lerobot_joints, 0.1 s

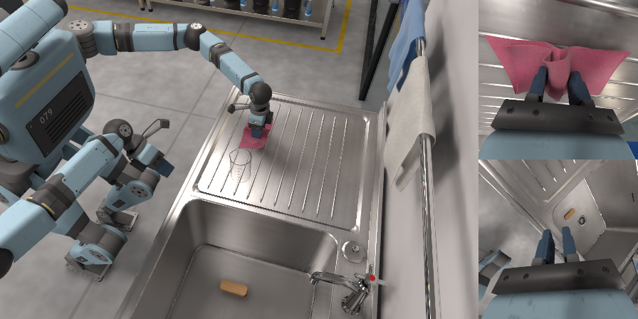R joints 99 39 -94 123 -120 78 23, 556 -119 1035, 61 11 -79, 74 -45 50, 17. L joints 85 30 -88 69 86 -88 38, 745 239 910, 0 0 -100, 2 100 0, 39. Torso joints 218. Camera 944 -663 1831, -19 62 -76, 96 29 0
{"right_j1.pos": 99.3, "right_j2.pos": 38.8, "right_j3.pos": -94.3, "right_j4.pos": 122.5, "right_j5.pos": -120.1, "right_j6.pos": 77.6, "right_j7.pos": 23.1, "right_grip.pos": 18, "left_j1.pos": 84.6, "left_j2.pos": 29.7, "left_j3.pos": -87.9, "left_j4.pos": 68.8, "left_j5.pos": 86.0, "left_j6.pos": -87.7, "left_j7.pos": 38.0, "left_grip.pos": 41, "t1.pos": 217.5}

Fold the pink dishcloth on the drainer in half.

{"right_j1.pos": 99.3, "right_j2.pos": 38.8, "right_j3.pos": -94.3, "right_j4.pos": 122.4, "right_j5.pos": -120.0, "right_j6.pos": 77.5, "right_j7.pos": 23.0, "right_grip.pos": 18, "left_j1.pos": 84.5, "left_j2.pos": 29.5, "left_j3.pos": -88.0, "left_j4.pos": 68.3, "left_j5.pos": 85.8, "left_j6.pos": -87.4, "left_j7.pos": 37.7, "left_grip.pos": 54, "t1.pos": 217.3}
